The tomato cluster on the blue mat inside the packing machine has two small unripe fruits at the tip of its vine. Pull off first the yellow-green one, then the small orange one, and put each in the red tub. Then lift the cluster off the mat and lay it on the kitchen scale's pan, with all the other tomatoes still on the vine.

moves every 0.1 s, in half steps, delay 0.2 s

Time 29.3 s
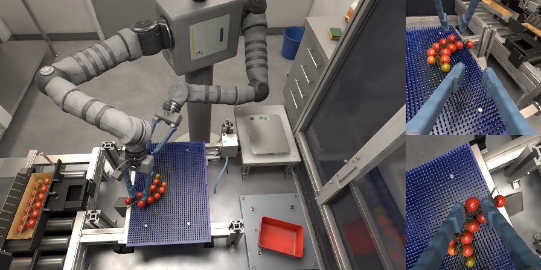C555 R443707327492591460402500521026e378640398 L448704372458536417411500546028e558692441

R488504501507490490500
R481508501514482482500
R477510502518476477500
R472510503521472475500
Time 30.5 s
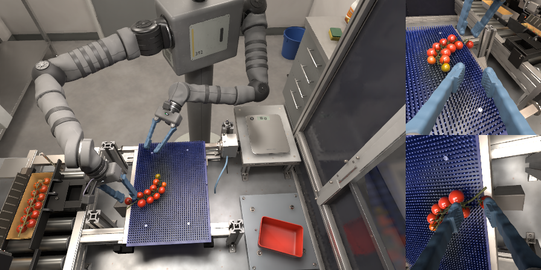C555 R432712329535594492407533488034e370642407 L448704372458536417411500546028e558692441

R476510505518474474500
R481512504515476479500
R486516505513482483500
R494518505509488489500
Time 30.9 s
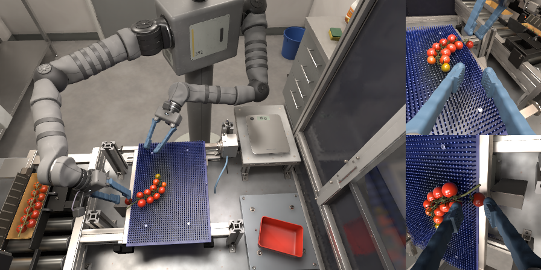C555 R428714329548587509415549479034e374643403 L448704372458536417411500545028e557692441

R501524504505492494500
R507526503502496496500
R511528505
R512528503
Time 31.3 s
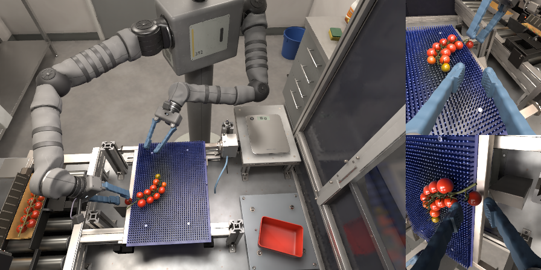C555 R427717330552584515419554476034e376644400 L448704372458536417411500545028e557692441

R514528505
R511524502
R508518501
R504510502
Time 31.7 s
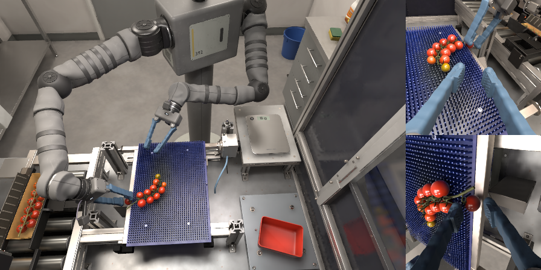C555 R430722331552584515420555476034e377645399 L448704372458536417411500545028e558692441

hold
R500502500
R500500500500500500486
hold
hold
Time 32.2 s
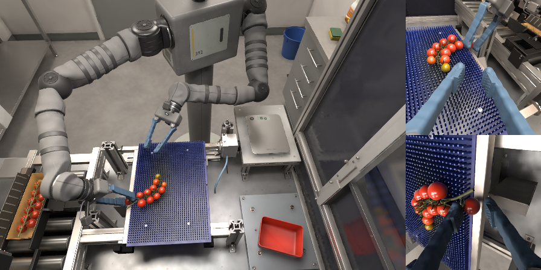C555 R430723331552584515420555476034e377645399 L448704372458536417411500546028e558692441

hold
hold
hold
hold
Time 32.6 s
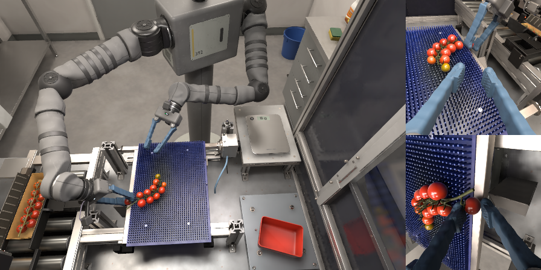C555 R430723331552584515420555476024e377645399 L449704372458536417411500545028e558692441

hold
R499496498498500504500
R499492498497500510500e498488501
R497486500495500516500
R498484501494500522500
R501484502493500527500
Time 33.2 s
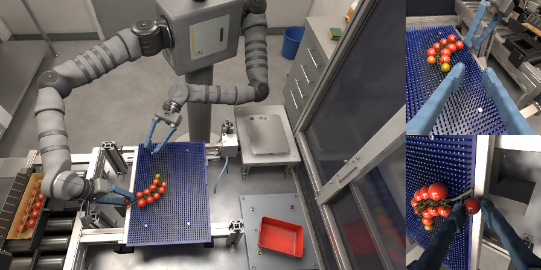C555 R430722331549586514417551475024e377644399 L448704372458536417411500546028e558692441

R506484501492500530500
R510486500491500531500
R513490501492500530500
R517496503494498526500
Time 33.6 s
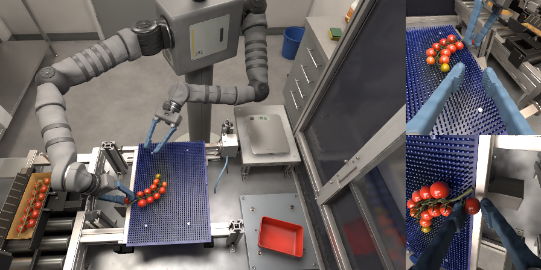C555 R430719331534594510410535473024e376642400 L449704372458536417411500546028e558692441

R521498505495498521500
R521502505496500515500
R518502504497500510500
R514504502
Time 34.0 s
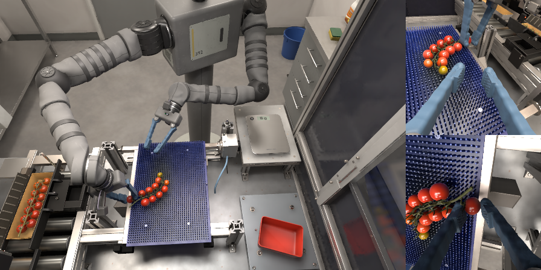C555 R433719332520598506406521472024e378641398 L448704372458536417411500545028e558692441

R510502503498500501514
R504502502500500500509
hold
hold
